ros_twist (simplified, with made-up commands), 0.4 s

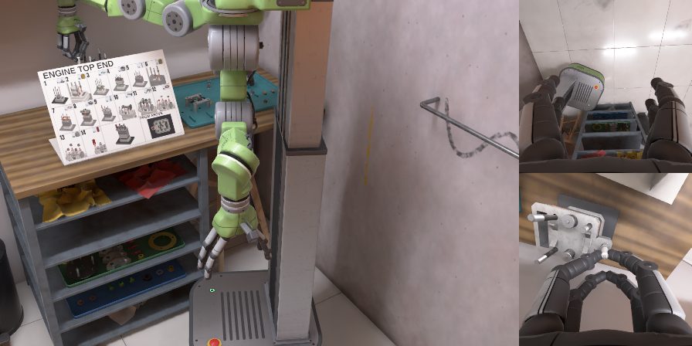R 601 -543 1017, 0 0 -100, 71 70 0, 4, tips 18 -11 146, 18 9 146, -18 6 145, -18 -5 146. L 96 468 924, 0 0 -100, 93 37 0, 126, tips 18 74 147, 18 -74 147, -18 -74 147, -18 74 147. Base. Camera 159 1439 1782, -10 -84 -54, -99 10 2

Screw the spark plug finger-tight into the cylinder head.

right_twist: {linear: {x: 0.000, y: 0.000, z: 0.000}, angular: {x: 0.00, y: 0.00, z: 0.00}}
right_gripper: {position: 0.010}
right_thumb: {thumb_x: -0.002, thumb_y: -0.042, thumb_z: 0.017}
right_index: {index_x: 0.001, index_y: 0.059, index_z: 0.026}
right_middle: {middle_x: 0.000, middle_y: 0.052, middle_z: 0.023}
right_ring: {ring_x: 0.000, ring_y: -0.053, ring_z: 0.026}
left_twist: {linear: {x: 0.000, y: 0.000, z: 0.000}, angular: {x: 0.00, y: 0.00, z: 0.00}}
left_gripper: {position: 0.126}
left_thumb: {thumb_x: 0.000, thumb_y: 0.000, thumb_z: 0.000}
left_index: {index_x: 0.000, index_y: 0.000, index_z: 0.000}
left_middle: {middle_x: 0.000, middle_y: 0.000, middle_z: 0.000}
left_ring: {ring_x: 0.000, ring_y: 0.000, ring_z: 0.000}
cmd_vel: {linear: {x: 0.000, y: 0.000}, angular: {z: 0.000}}
